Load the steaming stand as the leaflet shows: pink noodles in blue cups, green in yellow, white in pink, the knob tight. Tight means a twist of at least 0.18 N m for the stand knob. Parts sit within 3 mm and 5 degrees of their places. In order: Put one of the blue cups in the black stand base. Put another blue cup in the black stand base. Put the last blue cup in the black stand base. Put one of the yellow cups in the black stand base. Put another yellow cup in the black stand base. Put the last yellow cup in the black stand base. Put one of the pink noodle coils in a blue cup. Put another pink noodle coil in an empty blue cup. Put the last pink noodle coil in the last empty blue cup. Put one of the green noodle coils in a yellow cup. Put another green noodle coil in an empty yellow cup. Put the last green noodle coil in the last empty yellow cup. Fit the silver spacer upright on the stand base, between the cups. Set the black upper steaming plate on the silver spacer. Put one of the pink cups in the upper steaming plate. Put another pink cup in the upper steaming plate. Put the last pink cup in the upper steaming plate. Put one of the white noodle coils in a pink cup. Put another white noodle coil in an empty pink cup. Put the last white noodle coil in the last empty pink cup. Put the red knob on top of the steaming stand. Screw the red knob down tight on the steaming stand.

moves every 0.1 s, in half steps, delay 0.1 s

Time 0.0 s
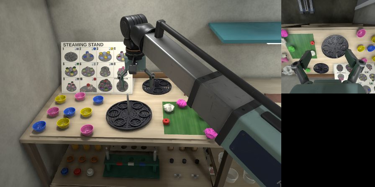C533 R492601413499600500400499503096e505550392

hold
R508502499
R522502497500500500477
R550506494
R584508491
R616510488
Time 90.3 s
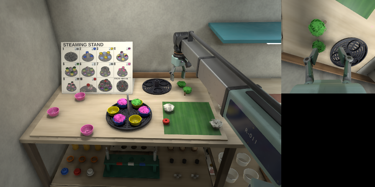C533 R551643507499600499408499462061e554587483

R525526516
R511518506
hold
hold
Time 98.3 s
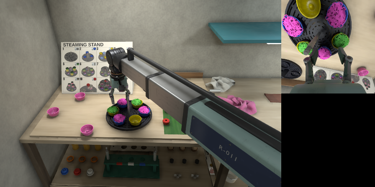C533 R472643455499600499404499472061e486586434

R644492583500512500500
R646496577500512500500
R647498572500512498500
R649502570502512498500
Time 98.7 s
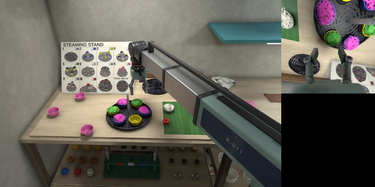C533 R496641470498600499402498479061e507584447

R652506569502512498500
R652506569502512500500
R654506563500514500500
R656506555500514500500
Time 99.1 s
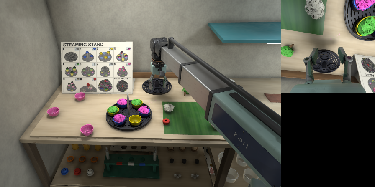C533 R521641482499600499401499486061e528585458

R653510547500514498500
R648514540500512498500
R629520533500510498500
R607524526500508500500
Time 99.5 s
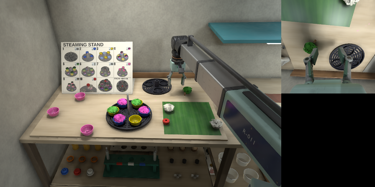C533 R547643491499600499400499493061e551586466

R575528517502506500500
R544528509
R519522503
hold
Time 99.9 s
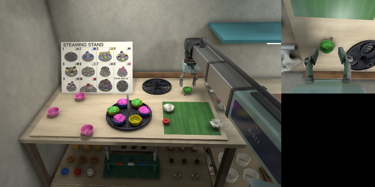C533 R562647494498600500400498497061e564590470

hold
hold
hold
R500504500
R500508500
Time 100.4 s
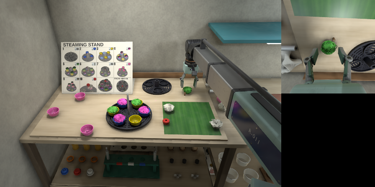C533 R563649495499600500400499498061e565592470

R498514500
R498518500
R498518498
R500518498
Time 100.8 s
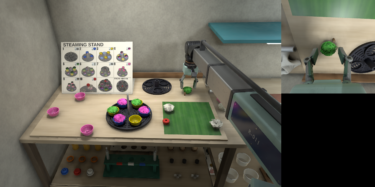C533 R563651495499600500400499498061e564593470

R500514500
R500510500500500498476
hold
hold
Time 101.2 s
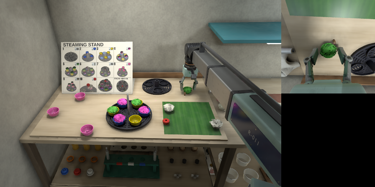C533 R563654494499600500400499498058e564596469

hold
hold
hold
R500500500
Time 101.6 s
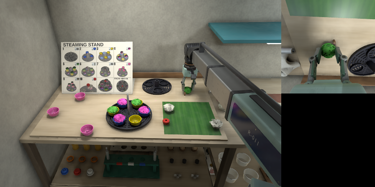C533 R562654494500600500400500498041e564596469

R500490500
R500474500
R495446495
R486422488500502500500
R463410469500508500500
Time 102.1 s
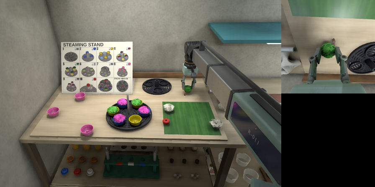C533 R562650494500600500400500498041e564592469

R438412453500516500500
R416428430500522500500
R402446416500528500500
R394464405498530502500
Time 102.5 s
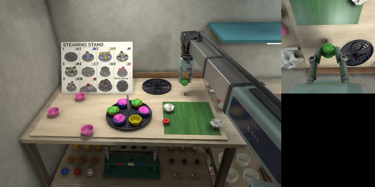C533 R554635487500600500400500505041e556580462

R388476402498532502500
R385486400498532500500
R385494400500532500500
R387500400500532500500
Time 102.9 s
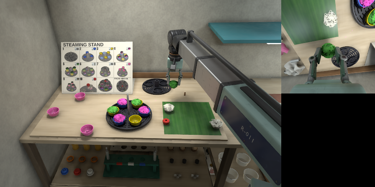C533 R535630471500600500403500523041e541575447

R389506398500532502500
R391510398500532502500
R393516399500532502500
R391522400498532500500
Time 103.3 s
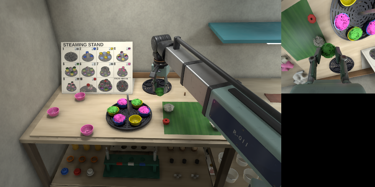C533 R517631454500600500409500541041e525576430

R392528402498534500500
R397536409498532500500
R409544421500530502500
R430550442500522502500
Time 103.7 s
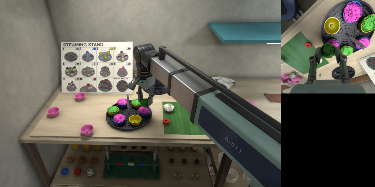C533 R499635437500600500418500558041e510580415

R451554461500514502500
R475544480
R489532492
R496518499
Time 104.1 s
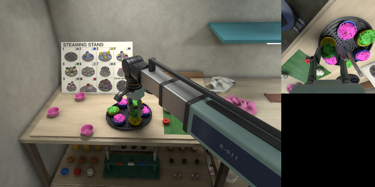C533 R489644429499600500425499566041e502587407

hold
hold
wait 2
R500504498
R502508498
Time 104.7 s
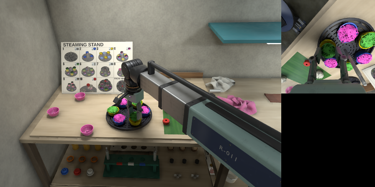C533 R488646429499600500425499566041e502589407

R502512498
R500514498
R500514500
R500512500
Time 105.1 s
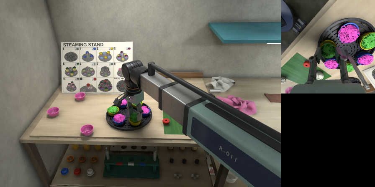C533 R489648428499600500425499566041e502590407

R500510500
R500508500
R500506500
R502504500
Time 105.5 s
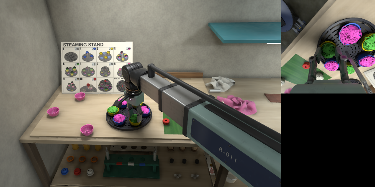C533 R488650428499600500425499566041e502592407

R500500500
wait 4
R500500500500500500514
R500500500500500500512
hold
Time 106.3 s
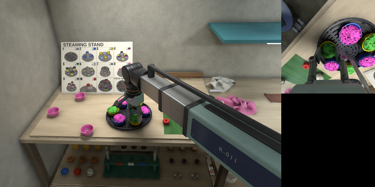C533 R488650428499600500425499566041e502592407

hold
R500496500
R504486501
R513474508500496500479
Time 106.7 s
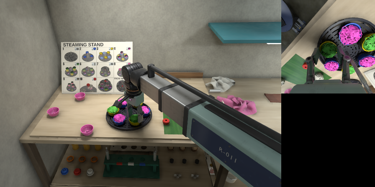C533 R488650428499600500425499566053e502592407

R536468521496484503500
R560468537493470505500
R585474554489452508500
R601480565487440508500
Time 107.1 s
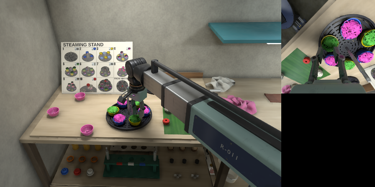C533 R493645431498600499420499560032e506588410

R608488572485432506500
R615494575484430504500
R617498577484430504500
R619500577482430503500
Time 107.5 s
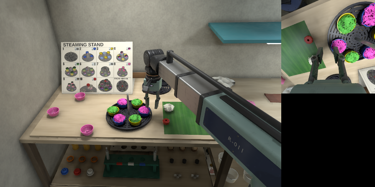C533 R511642443496599489404499527032e522586426

R619500575482430501500
R617502573483430497500
R616504571483430497500
R616504571485430494500
